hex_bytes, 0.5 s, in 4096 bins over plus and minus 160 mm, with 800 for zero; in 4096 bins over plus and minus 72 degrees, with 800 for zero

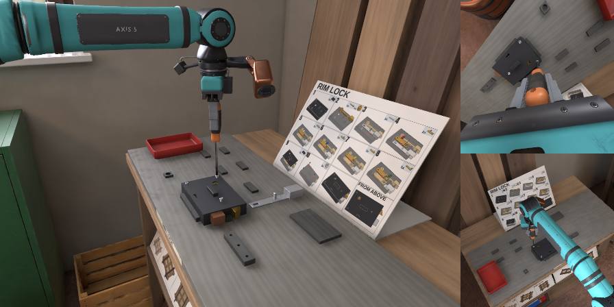R -38 270 797, 1 100 0, 5 0 100, 33. Camera 478, 0 41 91, 100 0 0

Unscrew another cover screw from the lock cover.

7FD7E37FF7FB7F8347CA1
